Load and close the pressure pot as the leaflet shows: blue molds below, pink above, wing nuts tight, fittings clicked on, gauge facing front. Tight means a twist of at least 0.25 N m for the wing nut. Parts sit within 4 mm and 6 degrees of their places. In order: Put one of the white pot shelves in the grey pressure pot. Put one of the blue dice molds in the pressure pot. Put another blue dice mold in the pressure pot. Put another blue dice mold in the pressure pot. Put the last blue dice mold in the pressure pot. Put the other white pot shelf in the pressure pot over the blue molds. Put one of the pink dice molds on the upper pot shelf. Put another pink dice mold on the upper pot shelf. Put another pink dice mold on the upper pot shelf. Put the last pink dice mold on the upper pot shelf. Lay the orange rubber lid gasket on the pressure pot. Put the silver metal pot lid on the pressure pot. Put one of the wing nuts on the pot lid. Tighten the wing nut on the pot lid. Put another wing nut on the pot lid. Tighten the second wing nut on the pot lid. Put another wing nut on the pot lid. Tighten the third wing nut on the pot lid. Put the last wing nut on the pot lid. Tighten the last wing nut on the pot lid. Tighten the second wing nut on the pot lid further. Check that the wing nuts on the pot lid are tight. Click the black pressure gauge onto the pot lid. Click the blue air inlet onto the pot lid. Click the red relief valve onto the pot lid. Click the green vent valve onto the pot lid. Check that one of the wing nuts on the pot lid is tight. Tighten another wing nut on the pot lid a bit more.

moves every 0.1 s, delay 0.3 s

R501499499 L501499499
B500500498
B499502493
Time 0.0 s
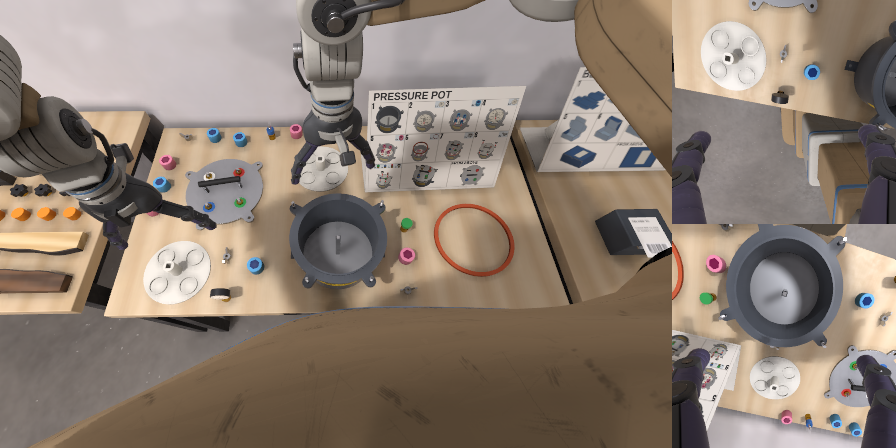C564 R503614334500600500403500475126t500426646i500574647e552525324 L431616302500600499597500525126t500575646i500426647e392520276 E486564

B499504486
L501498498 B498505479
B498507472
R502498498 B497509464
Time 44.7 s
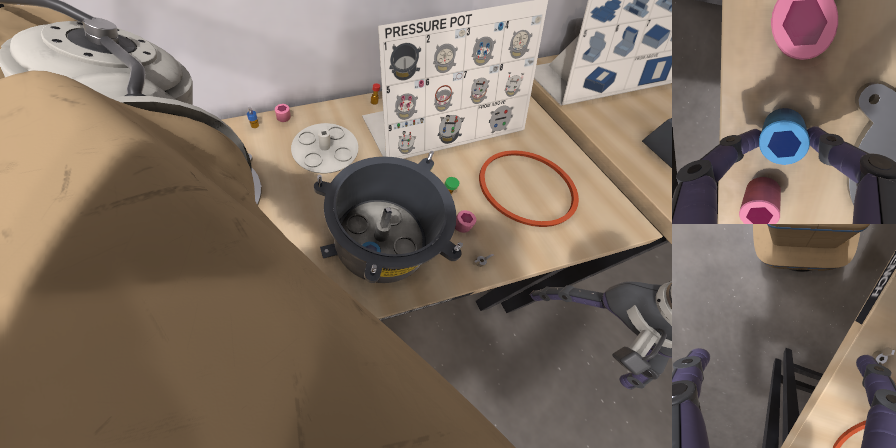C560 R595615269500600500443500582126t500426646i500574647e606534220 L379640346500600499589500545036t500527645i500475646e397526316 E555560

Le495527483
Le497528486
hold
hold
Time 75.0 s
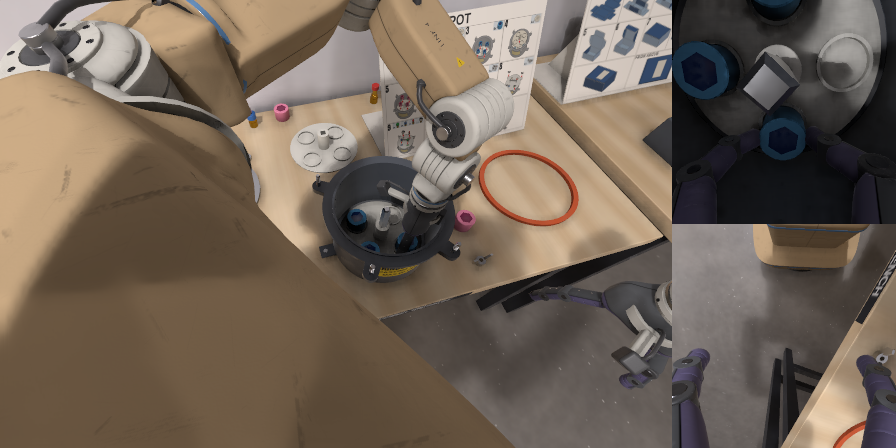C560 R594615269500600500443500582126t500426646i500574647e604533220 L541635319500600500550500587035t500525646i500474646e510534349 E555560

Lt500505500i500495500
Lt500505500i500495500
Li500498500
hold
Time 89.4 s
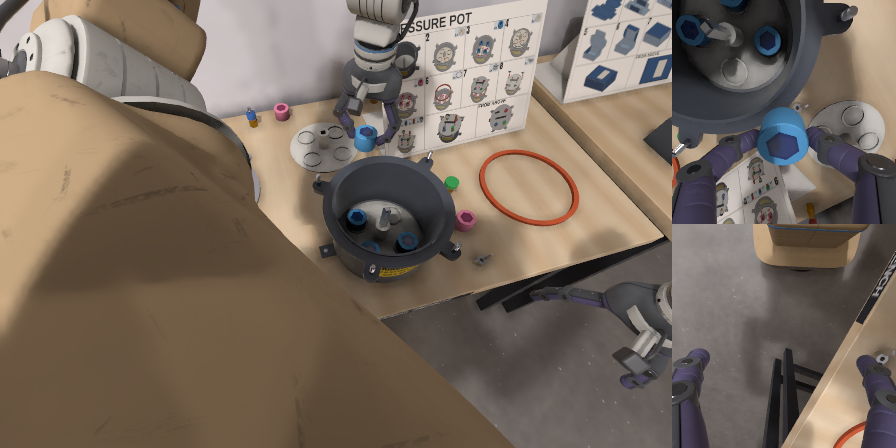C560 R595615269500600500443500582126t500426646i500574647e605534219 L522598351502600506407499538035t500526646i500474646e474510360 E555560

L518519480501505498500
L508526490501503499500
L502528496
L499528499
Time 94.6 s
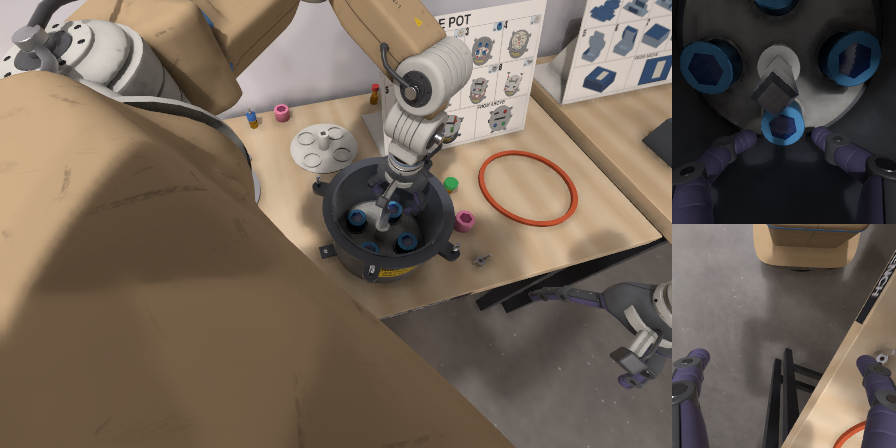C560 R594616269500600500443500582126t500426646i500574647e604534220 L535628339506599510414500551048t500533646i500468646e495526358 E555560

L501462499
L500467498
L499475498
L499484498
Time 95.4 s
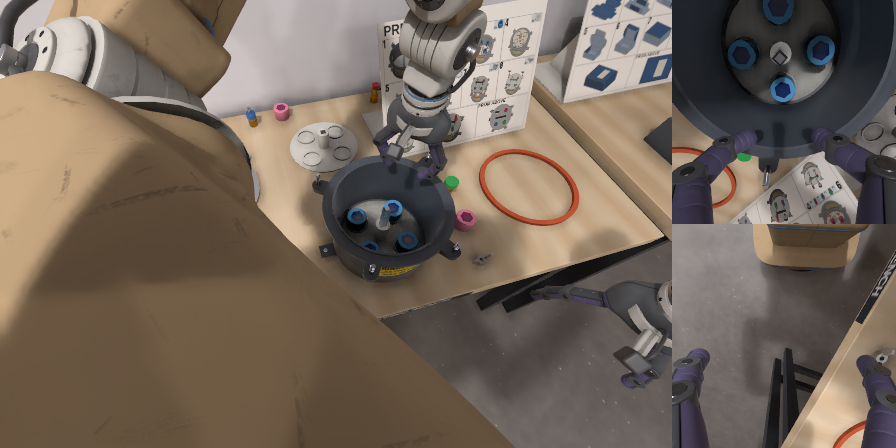C560 R594614269500600500443500582126t500426646i500574647e604533220 L535600339505599510414500551048t500533646i500468646e489510356 E555560

L499504499499500501500
L499509499498500501500
L500515499496499502500
L500520499495499502500
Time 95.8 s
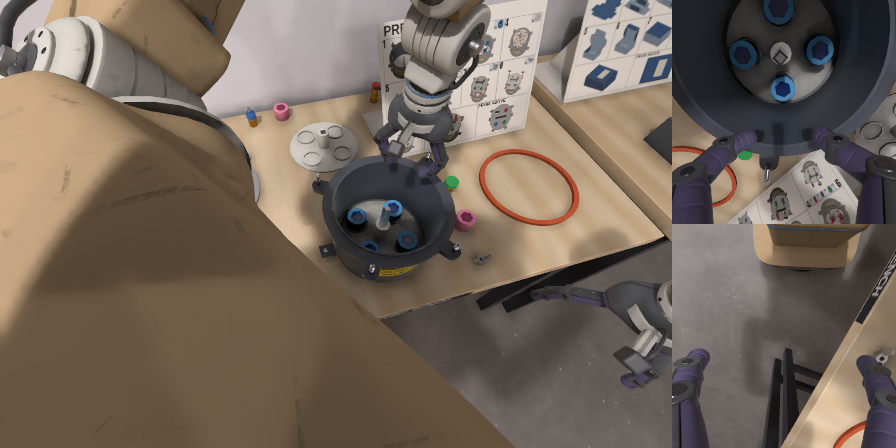C560 R594614269500600500443500582126t500426646i500574647e604533220 L535601339505599509414499551048t500533646i500468646e490510356 E555560

L499526499495500502500
L499529498496500502500
L499529499e509517501
L500526499
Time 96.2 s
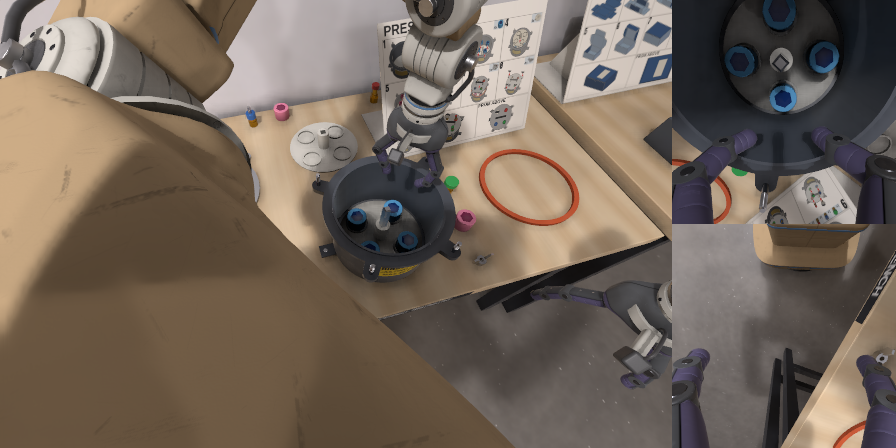C560 R594614269500600500443500582126t500426646i500574647e604533220 L535608339502600504413500550048t500533646i500468646e491514357 E555560

L500524498
L499525497
L499524498
L500521498
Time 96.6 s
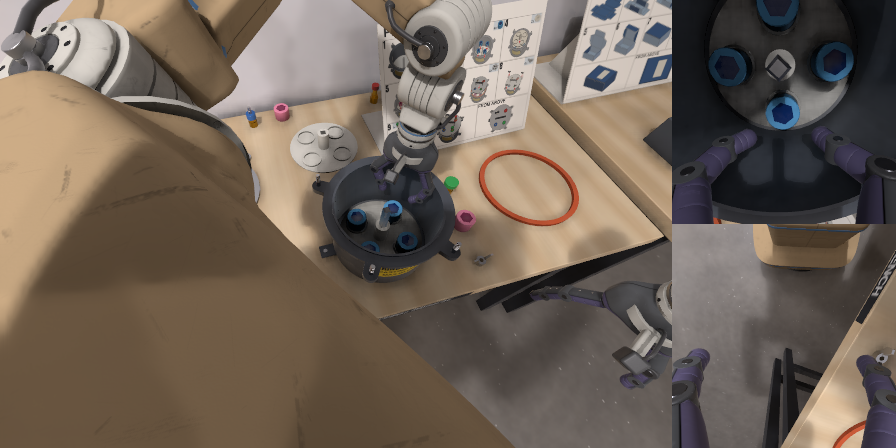C560 R594615269500600500443500582126t500426646i500574647e604534219 L535623339500600501413500550048t500533646i500468646e494524358 E555560

L500515499
L500510499
L499504499
hold
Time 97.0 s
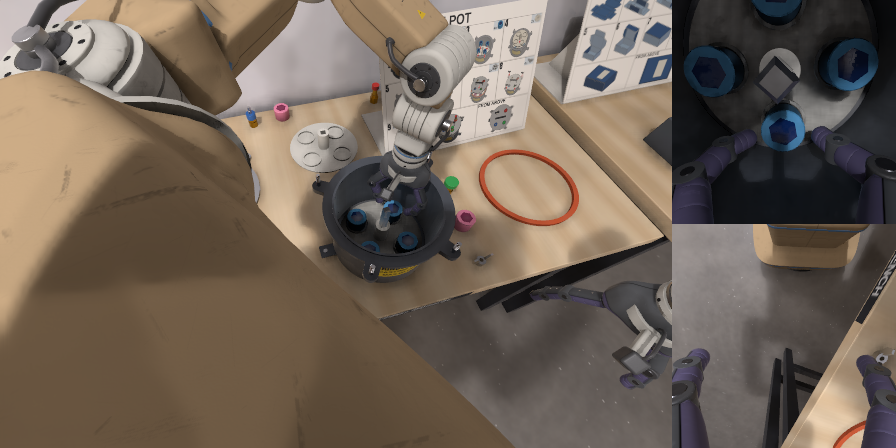C560 R594615269500600500443500582126t500426646i500574647e604534219 L535633338500600501413500550048t500533646i500468646e496531358 E555560

hold
hold
L500500498
L500501498
L500501498499500500500
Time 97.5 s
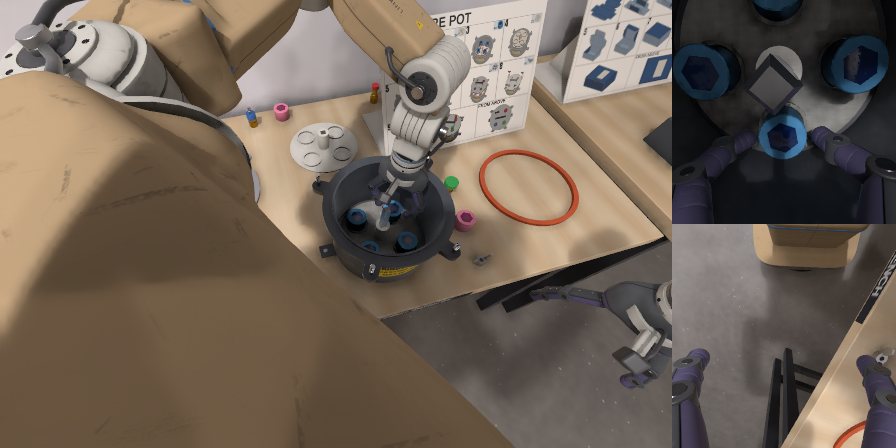C560 R594615269500600500443500582126t500426646i500574647e604534219 L535634339500600501413500550048t500533646i500468646e496532358 E555560

L500501498
hold
hold
hold
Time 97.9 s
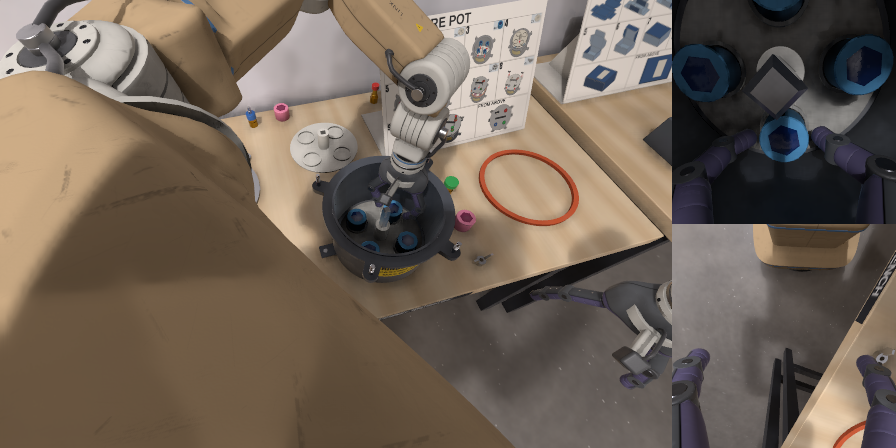C560 R594615269500600500443500582126t500426646i500574647e604534220 L535635338500600500413500550048t500533646i500468646e497533358 E555560

Lt500496500i500505500
hold
Lt500496500
Lt500496500i500504500
Lt500496500i500504500
Lt500500501i500501500
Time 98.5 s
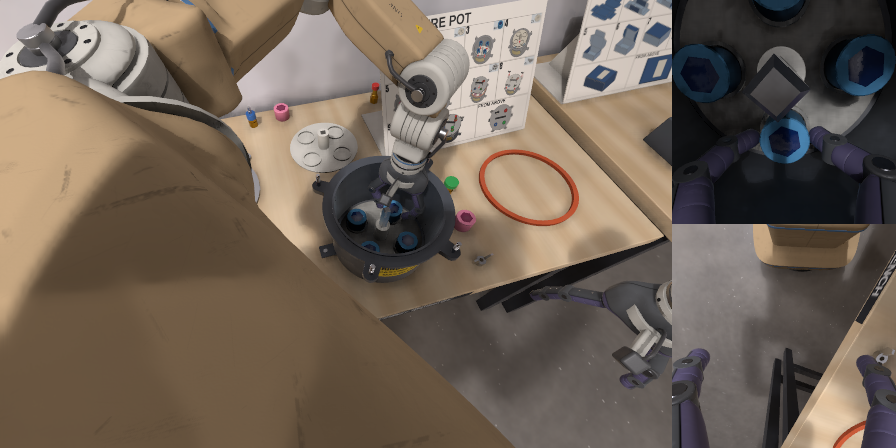C560 R594615269500600500443500582126t500426646i500574647e604534219 L535636338500600500413500550041t500529646i500472646e497533358 E555560

Lt500497499i500506498
Lt500493498i500511497
Lt500491497i500513496
Li500512497
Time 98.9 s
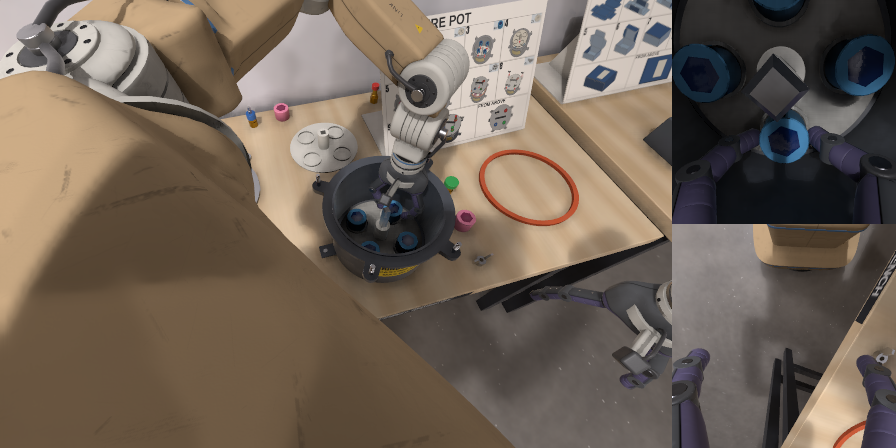C560 R594615269500600500443500582126t500426646i500574647e604534220 L535635338500600500413500550039t500529646i500473646e497533358 E555560

Lt500491498i500513497
hold
hold
L499499498
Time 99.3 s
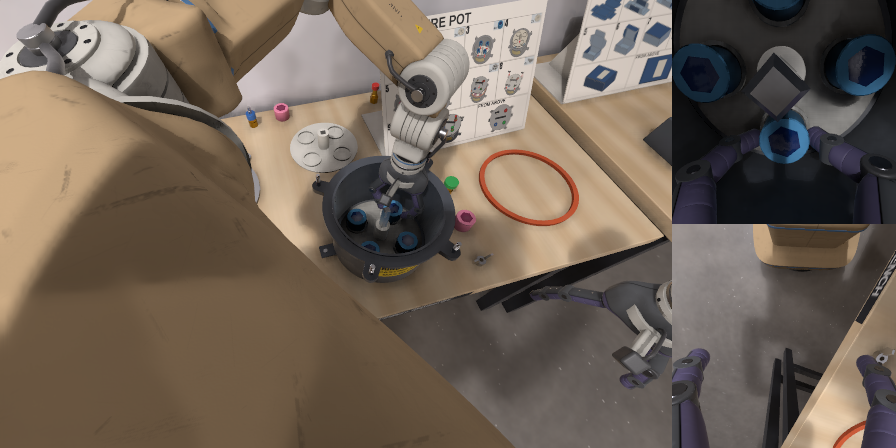C560 R594615269500600500443500582126t500426646i500574647e604534219 L535636338500600500413500550037t500527646i500474646e497533358 E555560

L499499497
hold
L499498498
hold
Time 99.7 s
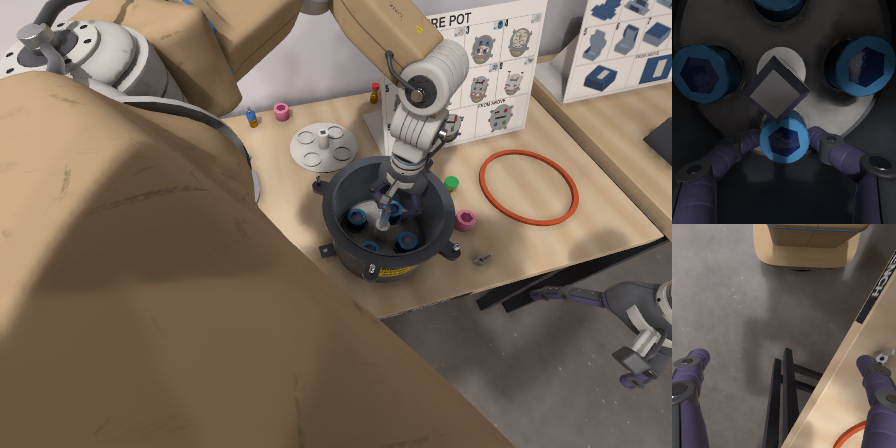C560 R594615269500600500443500582126t500426646i500574647e604534219 L535636338500600500413500550037t500527646i500474646e497533358 E555560

hold
Lt500493499i500509498
Lt500498499i500503499
Lt500501500i500499500
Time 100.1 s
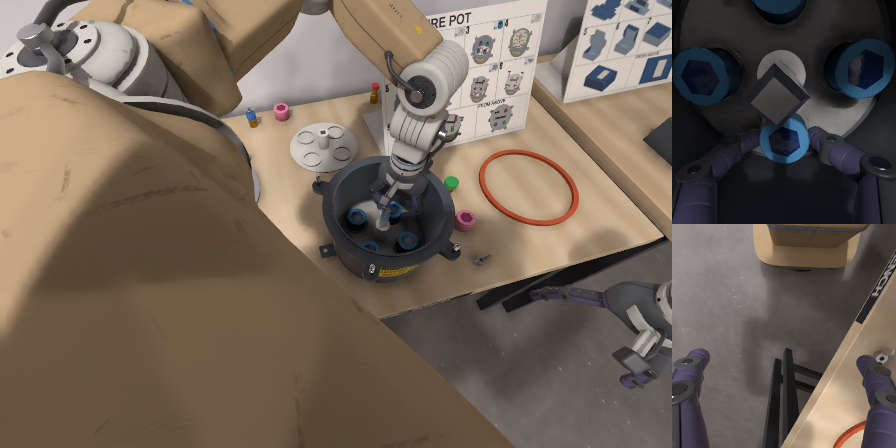C560 R594615269500600500443500582126t500426646i500574647e604534219 L535636338500600500413500550037t500527646i500474646e497533358 E555560

Lt500503500i500497500
Lt500505500i500496500
Lt500504500
Lt500502500i500497500
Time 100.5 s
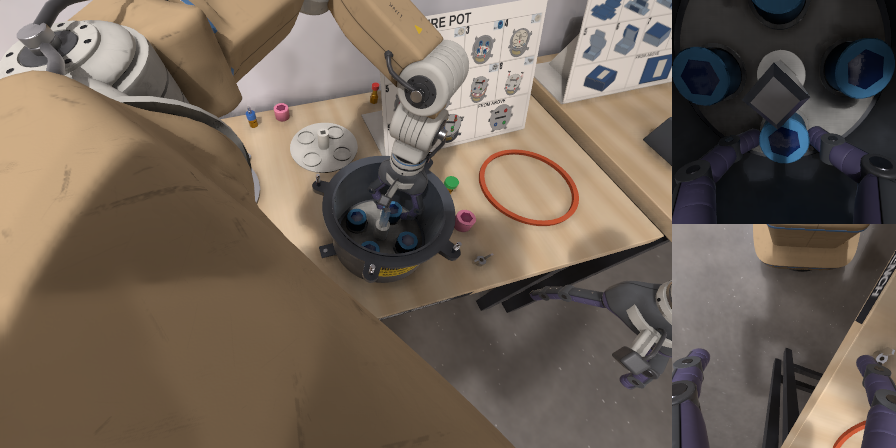C560 R594615269500600500443500582126t500426646i500574647e604534219 L535636338500600500413500550039t500529646i500473646e497533358 E555560

Li500498500
hold
Li500499500
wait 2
L500493498
L500486498
L500478499
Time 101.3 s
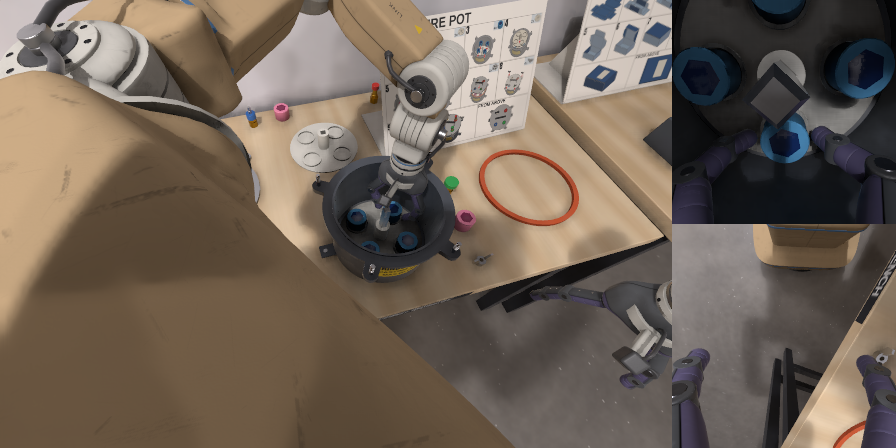C560 R594615269500600500443500582126t500426646i500574647e604534219 L535636338500600500413500550048t500533646i500468646e497533358 E555560

L500472499e498480499
L499466499
L498461499
L498458499
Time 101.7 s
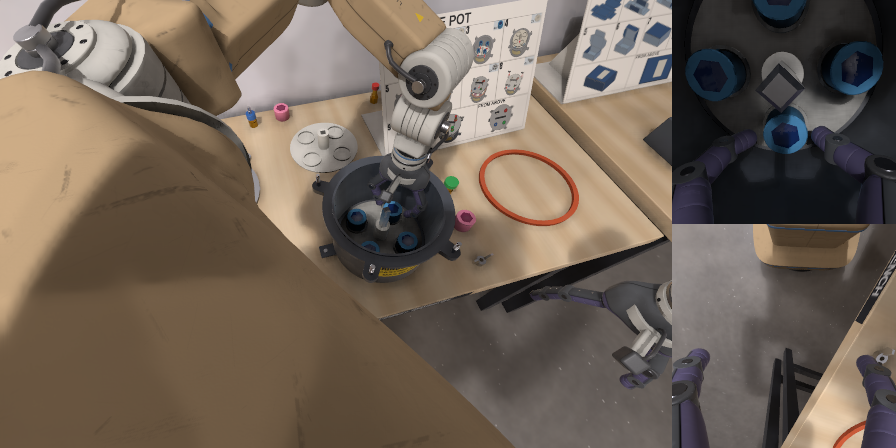C560 R594615269500600500443500582126t500426646i500574647e604533219 L535629338501600500413501550048t500533646i500468646e495527358 E555560

L499456499
L500461498
L500468498
L500477498
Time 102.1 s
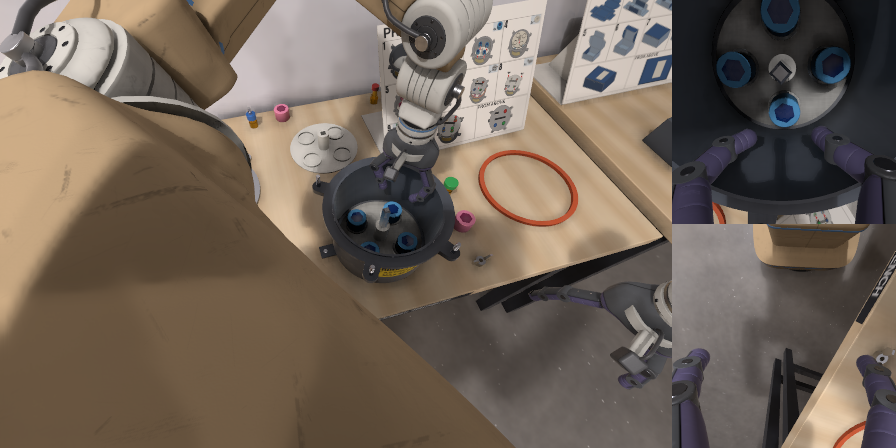C560 R594615269500600500443500582126t500426646i500574647e604534220 L535615338501600500413501550048t500533646i500468646e492520358 E555560

L500484499
L500491499
hold
hold
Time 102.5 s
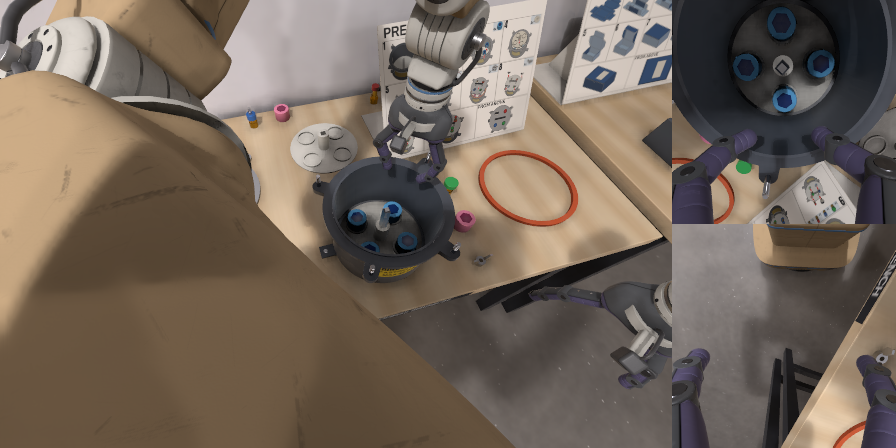C560 R594615269500600500443500582126t500426646i500574647e604534220 L535601338501600500413501550048t500533646i500468646e488512357 E555560

hold
hold
L496498502501502500500e498497499
L492498507501503500500
L488498512500505500500
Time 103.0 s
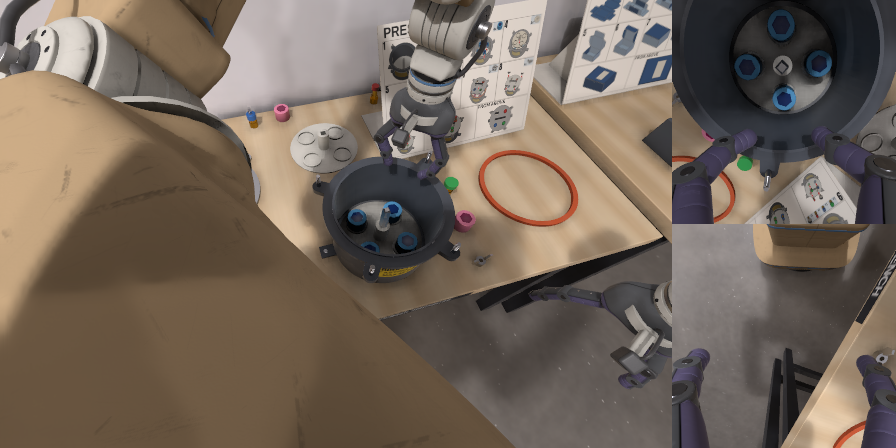C560 R594615269500600500443500582126t500426646i500574647e604534220 L535600338500600500413500550048t500533646i500468646e488511357 E555560

L484498518500508500500
L479498524500510500500
L476498529501511500500
L473498532501512500500
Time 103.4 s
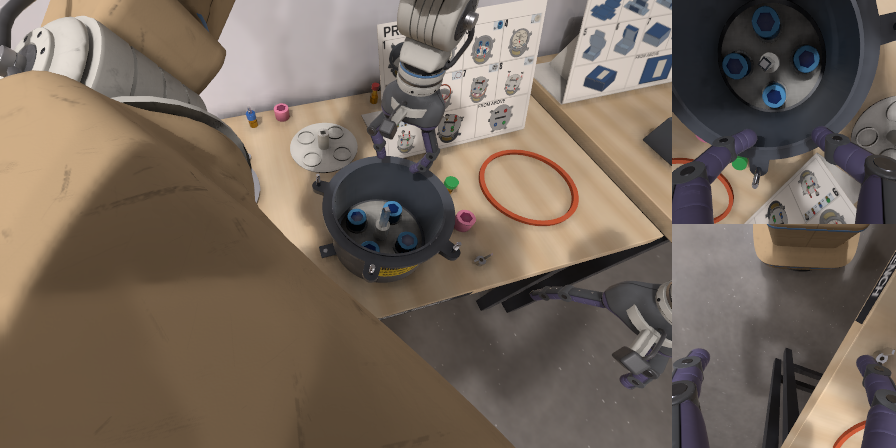C560 R594615269500600500443500582126t500426646i500574647e604534220 L531599342500600500417500555048t500533646i500468646e484510358 E555560

L471499533501514500500e470504504
L472500534501514500500
L474502535501514500500
L474505535501515501500
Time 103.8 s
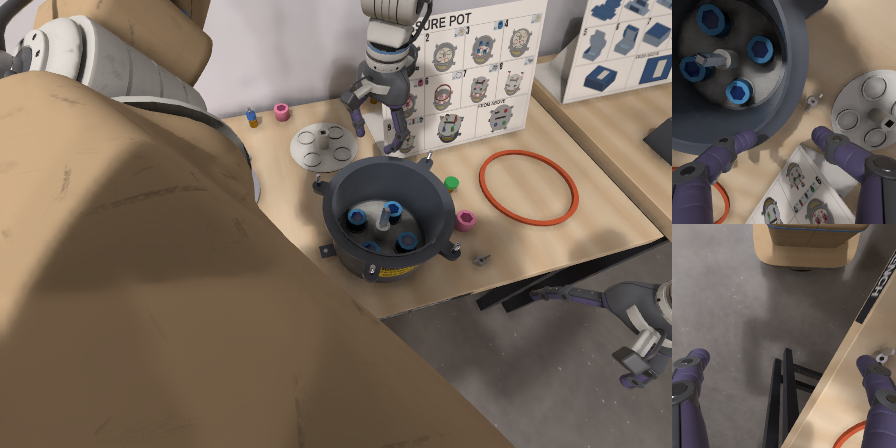C560 R594615269500600500443500582126t500426646i500574647e605534219 L521599356501600500427500569048t500533646i500468646e471513361 E555560

L474507536501516501500
L477510535501515500500
L479514535501515500500e495506501
L480517535502516501500e501507502
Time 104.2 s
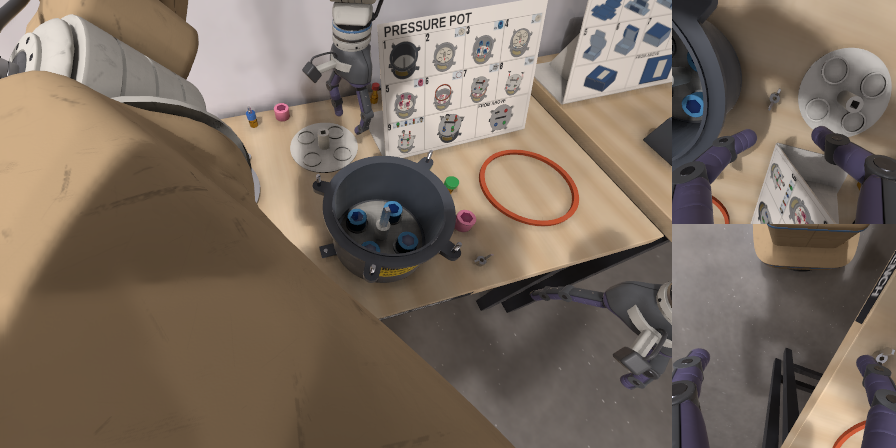C560 R595615269500600500443500582126t500426646i500574647e605534219 L509601372501600500444501583048t500533646i500468646e459516362 E555560

L481519534502515501500e502514503
L484524528501512500500e503520504
L487528522501509500500e505521504
L493527512502506500500e506519504
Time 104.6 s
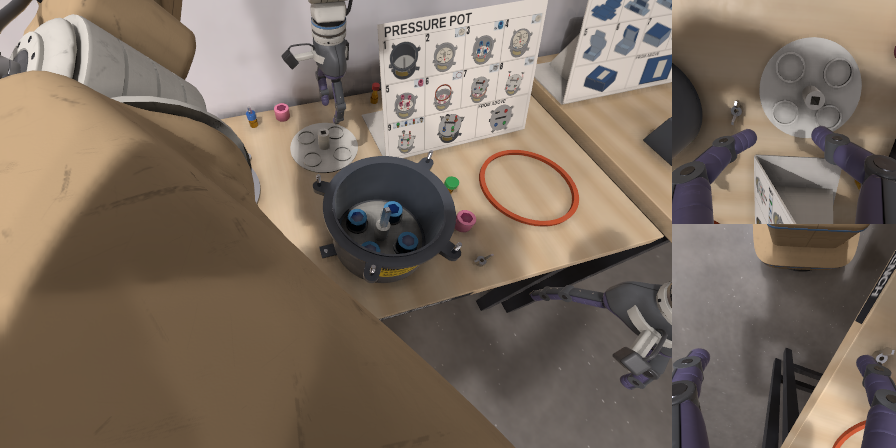C560 R595615269500600500443500582126t500426646i500574647e605534219 L499609389501600500467500594048t500533646i500468646e456521363 E555560

L498524504
L500517500
L501511498
L501505498
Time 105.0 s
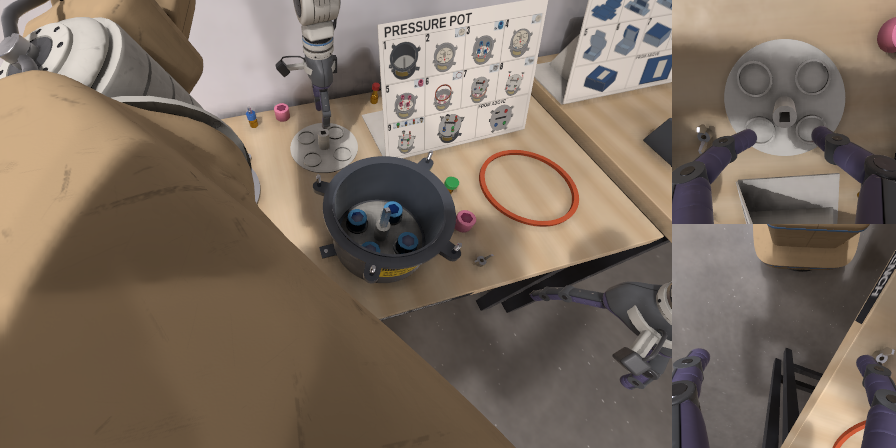C560 R595616269500600500443500582126t500426646i500574647e605534219 L496623396500600500476500597048t500533646i500468646e457530364 E555560

hold
hold
hold
L501502498
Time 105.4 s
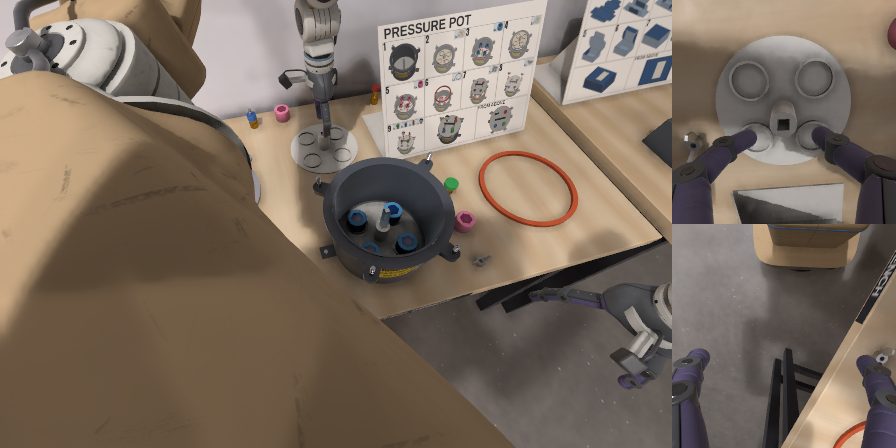C560 R595616269500600500443500582126t500426646i500574647e605534219 L496626396501600501476499597048t500533646i500468646e458532365 E555560

L501507498
L501512498e507510501
L500516498e507513501
L499518498
L500516498500501499500
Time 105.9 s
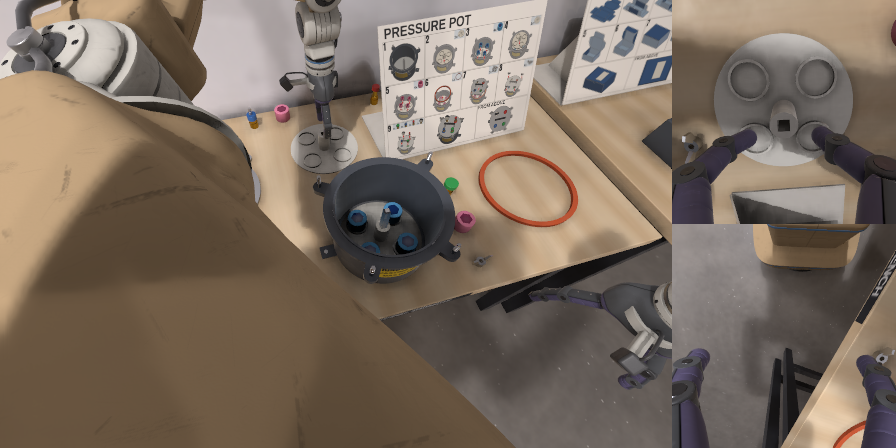C560 R595616269500600500443500582126t500426646i500574647e605534219 L496628396501600501476499597048t500533646i500468646e459533365 E555560

L500513497
L499508498500500500500
L499503498
hold
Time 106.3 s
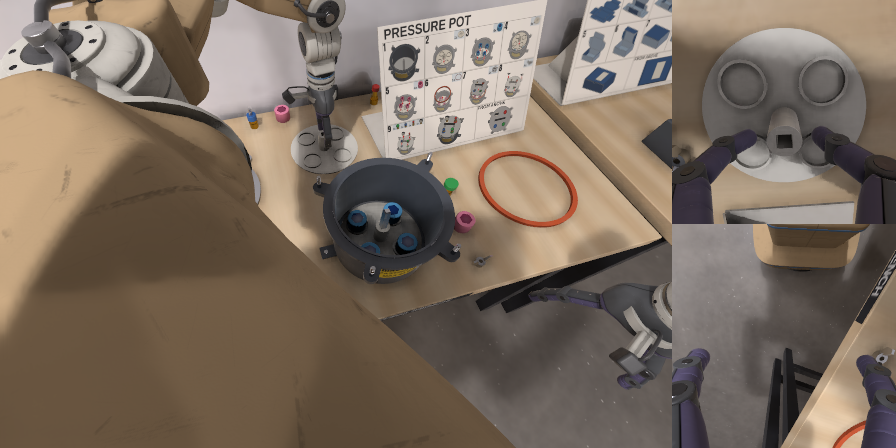C560 R595616269500600500443500582126t500426646i500574647e605534219 L496637395501600500477500597048t500533646i500468646e461538365 E555560

hold
hold
Lt500495500i500505500
hold
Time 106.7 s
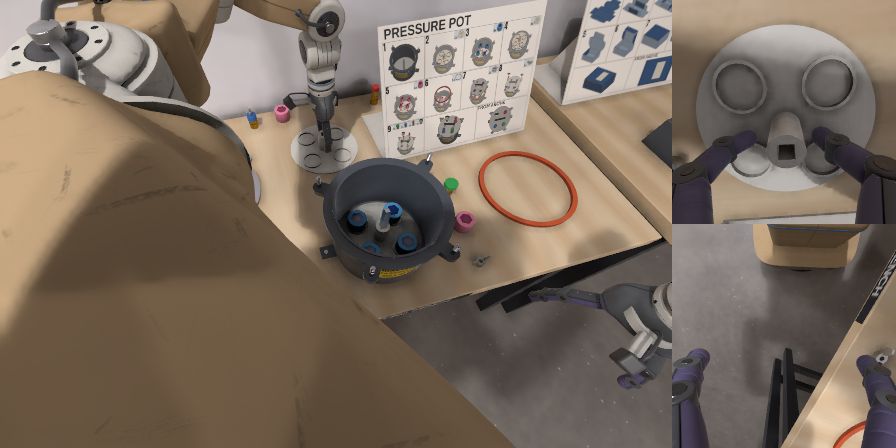C560 R595616269500600500443500582126t500426646i500574647e605534219 L496639395501600500476500597048t500533646i500468646e461539365 E555560

Lt500495500
Lt500495500i500505500
Lt500495500i500504500
Lt500495500i500504500
Lt500495500i500504500
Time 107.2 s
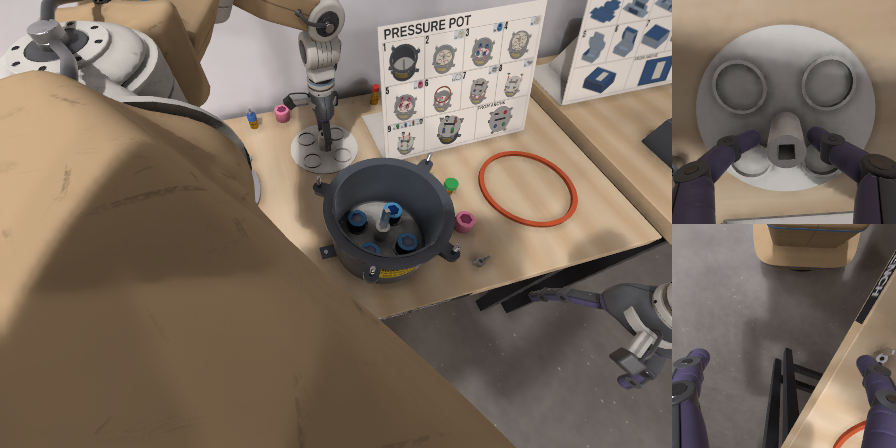C560 R595616269500600500443500582126t500426646i500574647e605534219 L496639395501600500476500597039t500528646i500472646e461539365 E555560

Lt500501500i500504500
Li500504500
Lt500496499i500504499
L500498499t500488497i500513496
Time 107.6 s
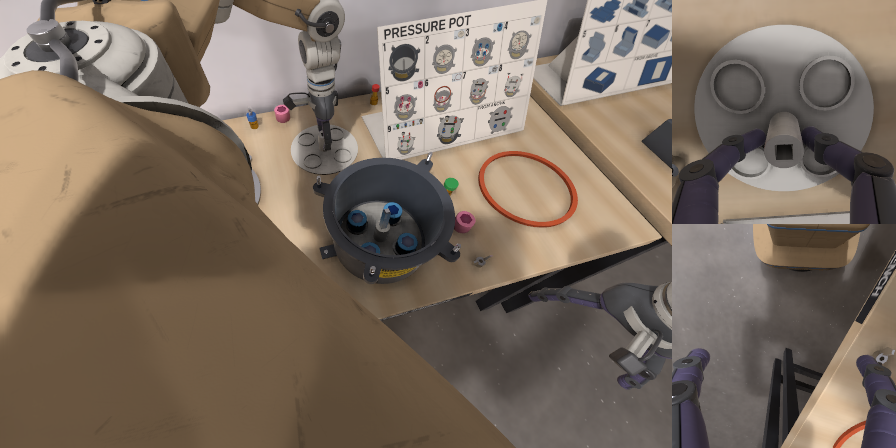C560 R595616269500600500443500582126t500426646i500574647e605534219 L496639395501600500476500597029t500522646i500477646e461539365 E555560

Lt500482494i500521492
Lt500483494i500523490
Lt500483494i500524490
hold
